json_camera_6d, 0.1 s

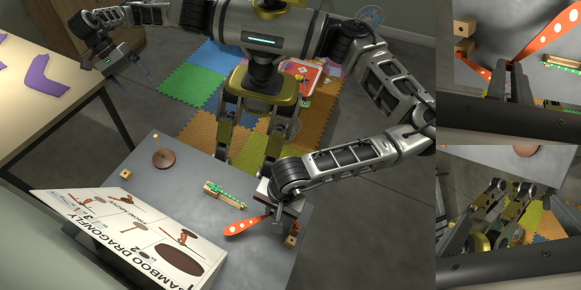R -256 -187 763, 52 67 53, -84 27 48, 109. L 146 182 647, 1 58 81, -87 -40 30, 9. Base. Camera 1526, -1 -58 -82
{"right": {"position": [-0.256, -0.187, 0.763], "rotation": [-0.176, 0.690, -0.702, -0.835, 0.273, 0.478], "gripper": 0.109}, "left": {"position": [0.146, 0.182, 0.647], "rotation": [-0.498, 0.707, -0.502, -0.867, -0.401, 0.296], "gripper": 0.009}, "base": [0.000, 0.000, 0.000]}

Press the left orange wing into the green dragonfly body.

{"right": {"position": [-0.256, -0.187, 0.763], "rotation": [-0.176, 0.690, -0.702, -0.835, 0.273, 0.477], "gripper": 0.109}, "left": {"position": [0.118, 0.165, 0.659], "rotation": [-0.498, 0.708, -0.501, -0.867, -0.402, 0.293], "gripper": 0.000}, "base": [0.000, 0.000, 0.000]}
